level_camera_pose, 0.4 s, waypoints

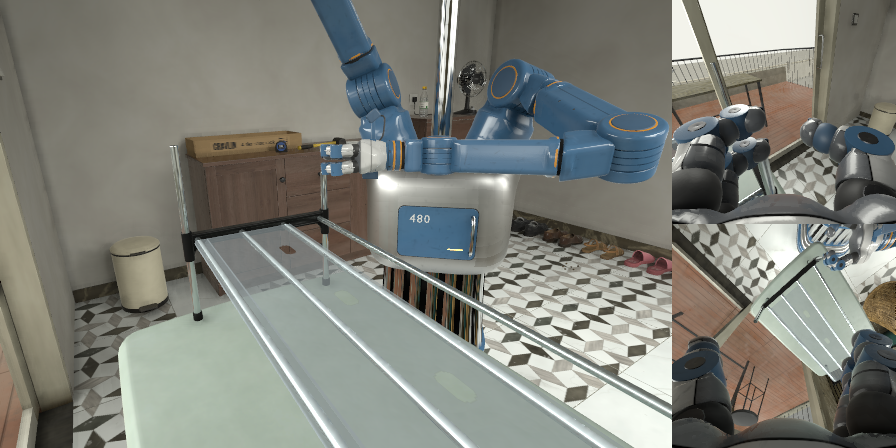R -158 -182 694, 0 100 0, 97 0 -23, 115, tips 0 -72 116, 15 70 117, -15 70 117. L -19 121 793, -100 -1 6, 6 2 100, 27, tips 0 26 108, 15 -24 109, -19 -24 109. Camera 1141, -1 32 95, 100 2 0
R460454423500600500597500477115t500500500i500500500m500500500 L495530448400499506506502600027t500500500i500500500m500500500

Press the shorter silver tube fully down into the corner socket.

R460455423 L504521446400500506506500600053t500512501i500490501m489483498
